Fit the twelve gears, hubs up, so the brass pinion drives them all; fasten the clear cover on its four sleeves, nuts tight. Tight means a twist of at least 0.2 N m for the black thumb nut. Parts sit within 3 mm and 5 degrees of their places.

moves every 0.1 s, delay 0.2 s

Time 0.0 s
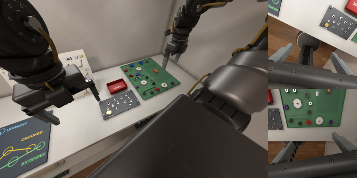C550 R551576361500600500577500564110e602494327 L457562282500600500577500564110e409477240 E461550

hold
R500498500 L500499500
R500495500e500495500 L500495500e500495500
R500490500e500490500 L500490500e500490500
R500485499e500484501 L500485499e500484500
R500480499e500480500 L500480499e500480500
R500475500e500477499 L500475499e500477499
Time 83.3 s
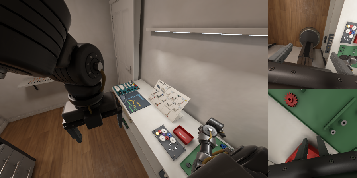C534 R633686337499600500493500400026e584645280 L473568289500600500592500539110e415483262 E477534

R560499493500493499500
R557499493500494499500
R553500494500494499500
R544504495500495499500
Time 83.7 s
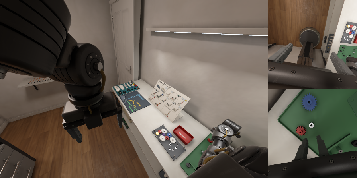C534 R655686334500600500503500400026e597637287 L473568289500600500592500539110e415483262 E477534

R535507496500496499500
R522509497500497499500
R513507498
R505505499
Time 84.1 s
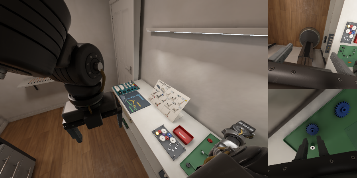C534 R674687332499600500510500401026e610627292 L473568289500600500592500539110e415483262 E477534

R502501500
hold
hold
R500502500
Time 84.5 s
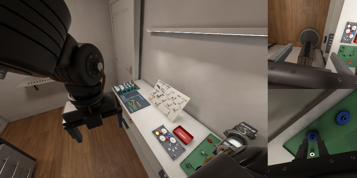C534 R679690332500600500512500401026e613624293 L473568289500600500592500539110e415483262 E477534

R499505500
R499509500
R499511499
R500510499
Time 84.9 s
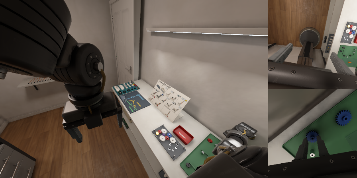C534 R679691332500600500512500401026e613624293 L473568289500600500592500539110e415483262 E477534

R500507500
hold
hold
hold
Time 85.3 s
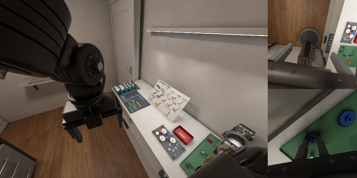C534 R679695331500600500512500401026e613624294 L473568289500600500592500539110e415483262 E477534

R499500500500500500474
hold
hold
hold
hold
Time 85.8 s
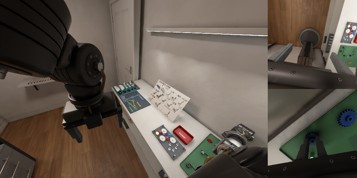C534 R679695332500600500512500401020e613624294 L473568289500600500592500539110e415483262 E477534

hold
R500498499
R500495499
R500488500
R500481500
R499477500
